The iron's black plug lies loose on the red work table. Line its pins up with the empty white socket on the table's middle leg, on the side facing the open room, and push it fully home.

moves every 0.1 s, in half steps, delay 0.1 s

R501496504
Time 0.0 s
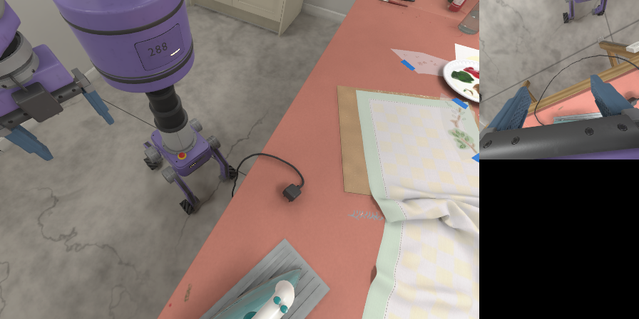C560 R436579306499600500573500568094e432471345

hold
R503496503 B500499500
R503498505 B500497500
R506498507 B500496500
R506496509 B499495500
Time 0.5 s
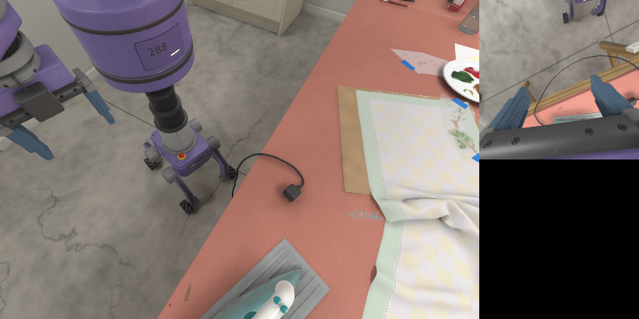C560 R436579306499600500574500568094e431471345

R509496510 B499493500
R512498513 B499492500
R514498513 B500491500
R514498515 B499490500
R515498517 B499489500
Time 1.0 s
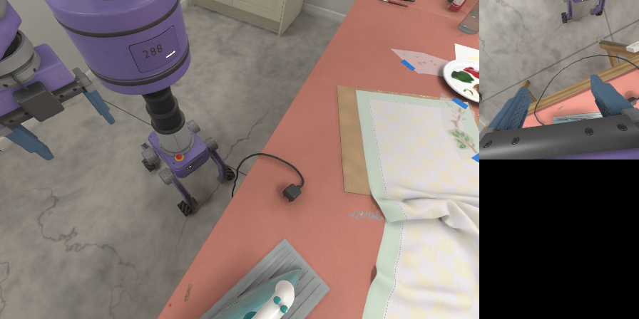C560 R436579306499600500574501568094e431470344

R515498519 B499489500
R520498520 B499488500
R523498519 B499486500
R522498519 B499485500
R521498517 B499485500
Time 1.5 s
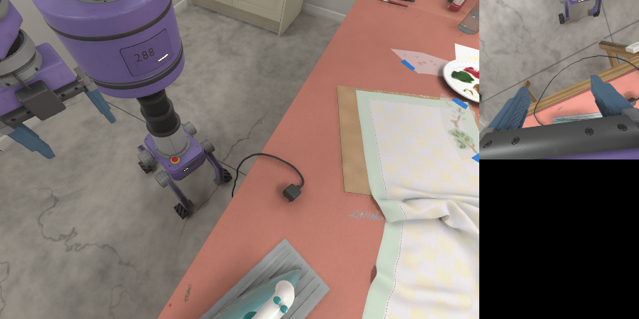C560 R436579307499600500574500568094e430469343

R523496519 B499485500
R524496521 B499484500
R526496522 B498483500
R524496523 B498483501
R524498523 B499483501
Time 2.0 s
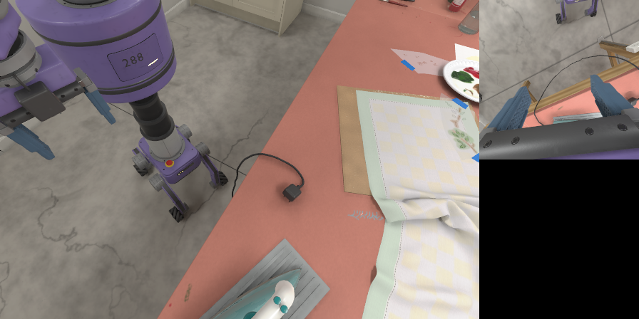C560 R436579306499600500574501568094e429468341

R526498522 B499483500
R526498522 B499483500
R525496525 B499484500
R524496523 B499484500
R524498523 B498484500
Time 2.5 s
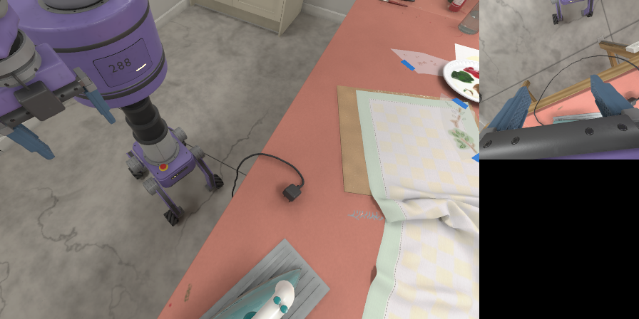C560 R436579306499600500573500568094e427467340

R524498523 B498484500
R522498521 B499485500
R522498519 B499485500
R521498517 B499486500
R520496520 B499487500
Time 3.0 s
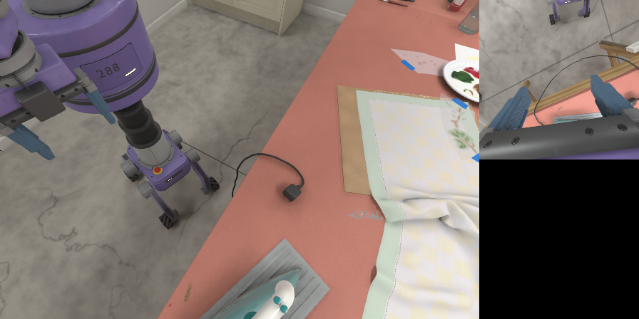C560 R436579306499600500573501568094e426467339

R517498518 B499488500
R517498516 B499488500
R516498514 B499490500
R514496513 B499491500
R512496513 B500492500
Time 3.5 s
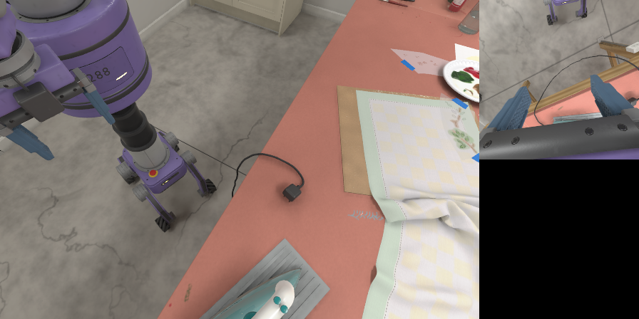C560 R436579306499600500573500568094e425467338

R511496512 B500493500
R508498508 B499494500
R506498509 B499495500
hold
R503498503 B500498500
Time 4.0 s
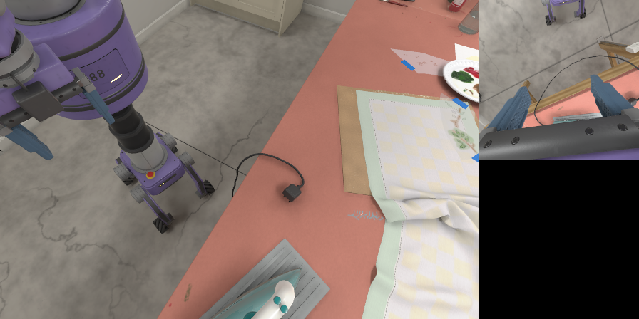C560 R436579306499600500573500568094e424466337

hold
R501496504
hold
hold
hold
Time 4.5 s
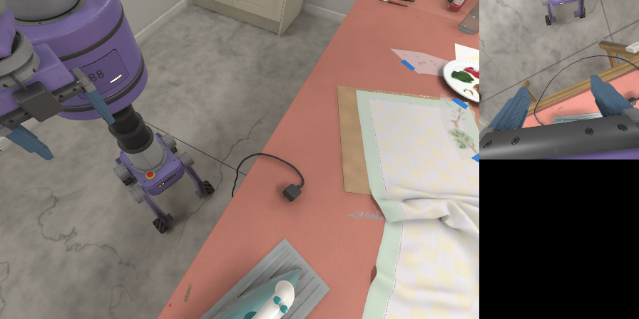C560 R436579306499600500573500568094e424466337

hold
R499502502
R499514502e501518498
R499528502e500532500
R499540502e502542499
R501548502e504548493
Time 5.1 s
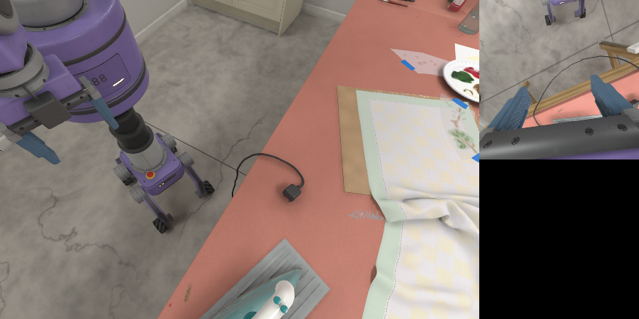C560 R436584306499600500573500568094e424470337

R500544500e503546495
R498542501e501544498
R499536502e500540500
R499536502e500540500
R499538502e502542499
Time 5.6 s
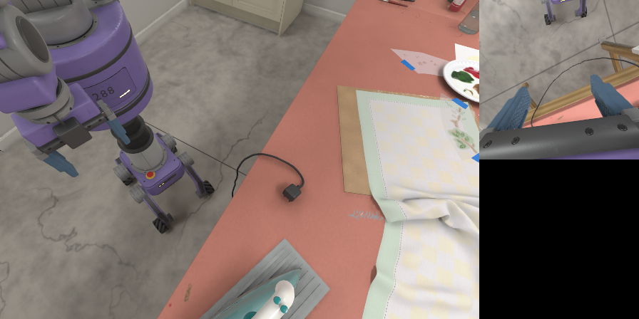C560 R436596306499600500573500568094e424482336

R499538502e502542499
R498536501e502542499
R498540501e501544498
R499540502e501542498
R501532502e500536500
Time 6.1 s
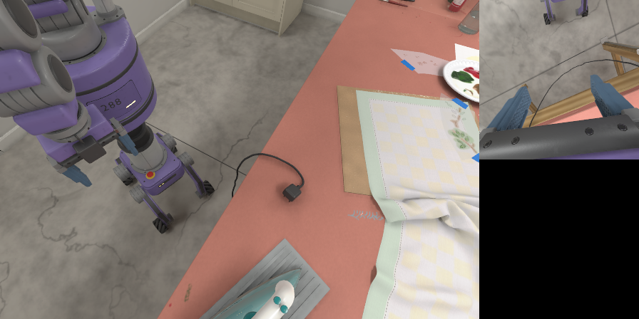C560 R436608306499600500573500568094e424493336

R501518502e500528506
R499506502
hold
hold
hold
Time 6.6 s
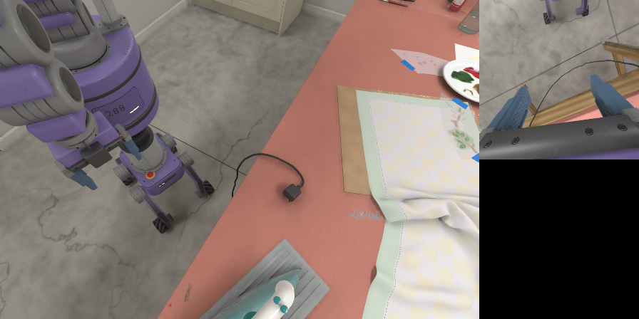C560 R436611306499600500573500568094e424499337

hold
R512498499500494500472
R526498495500488500500
R536498495500484500500
R540500496499482498500
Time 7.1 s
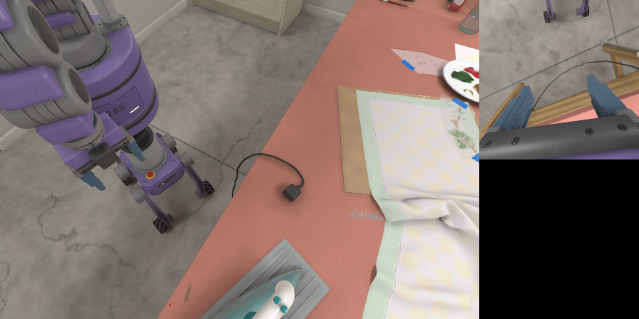C560 R440612305499600500569500572080e426499337

R547500496499478498500
R552500493499476498500
R558500491499474498500
R560500491499472498500
R563500490499470498500
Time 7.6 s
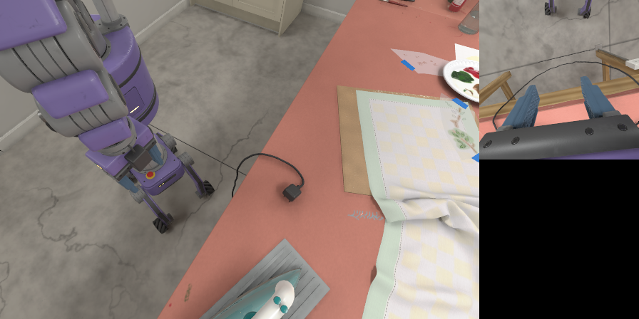C560 R454612303500600500552500586066e434502335

R564500492499468498500
R563502494499466498500
R565500496499466496500
R567504497499466496500
R569508496499466498500
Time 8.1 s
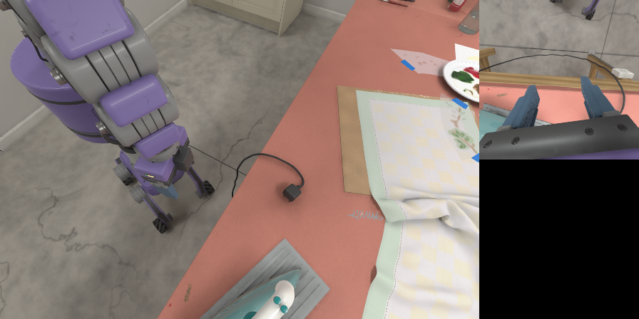C560 R472613301501600501523499597066e444506333

R571508496499466498500
R569510496499464496500
R569510496499464496500
R565512497499464498500
R566510499499466496500
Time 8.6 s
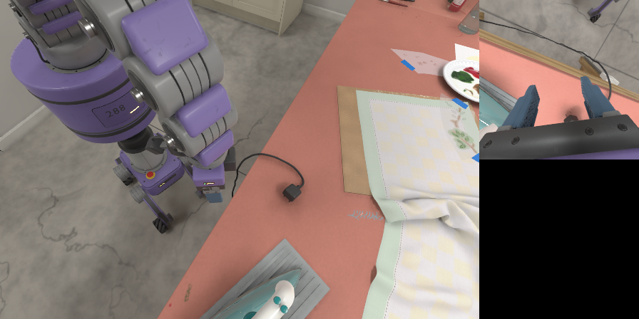C560 R492616300502600501490499599066e456513331

R562512500499466496500
R561508497499466496500
R557510498499468498500
R553512499499470498500
R550512501499470496500
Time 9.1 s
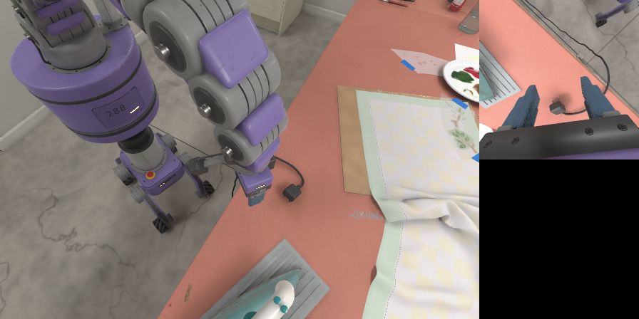C560 R509619299502600502460499591066e468522330

R544510501499472496500
R537510501499476498500
R537506499499478498500
R533508500499480498500
R527506501499482498500
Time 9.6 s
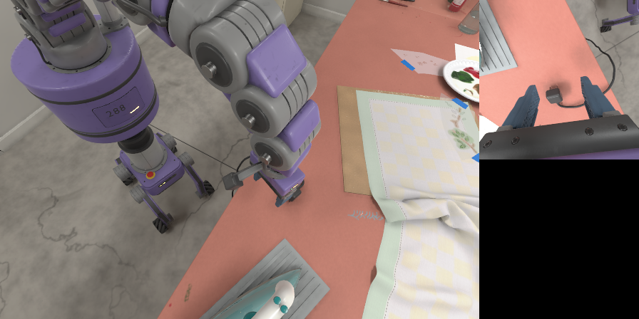C560 R521623300503600503439500579066e476530329

R523502500499486498500
R511502501
R502500499499498498500
hold
hold
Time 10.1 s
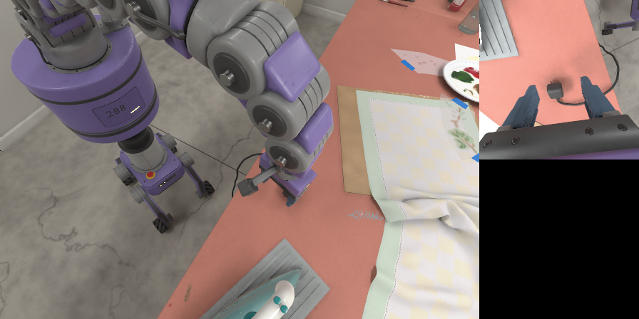C560 R525624300503600503432500574066e480535329

hold
hold
hold
R496494499
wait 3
R507500504499500502489
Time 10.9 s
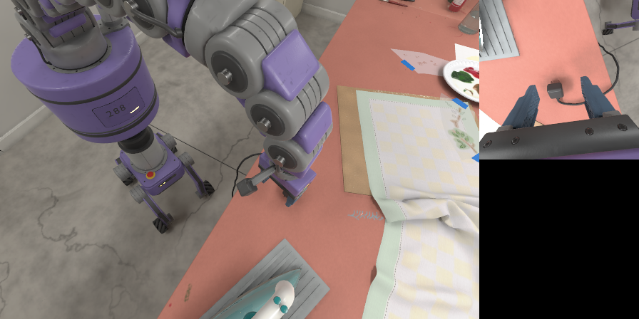C560 R525623300504600503432501574066e479534329

R519504510
R526510514497500503500
R524512514495500505500
R525512516494500508500
R526514514493502506500
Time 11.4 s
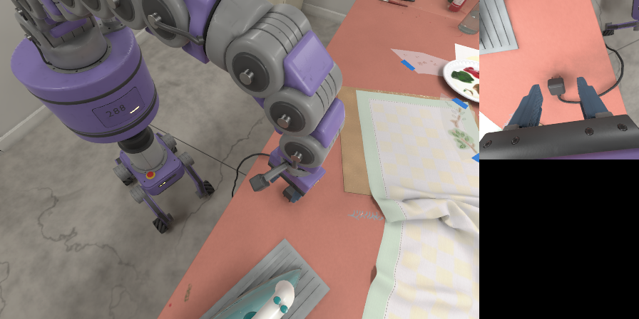C560 R530626302500600500432500574055e484540331

R522520513493502506500
R517518510491500506500
R511522510492500508500
R506526507494500508500
R502526501495500505500
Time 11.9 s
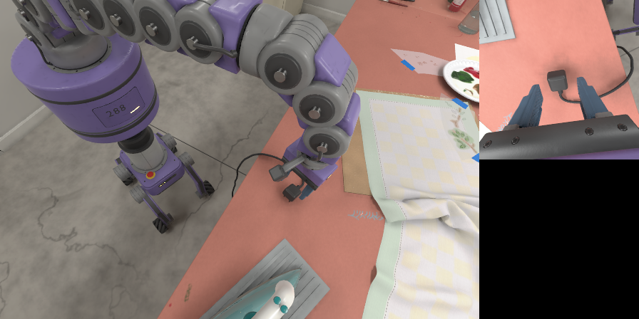C560 R537632305493600494433500574055e492550336

R498528499497502503500
R498528499
R498526499
R498522499
R496518499
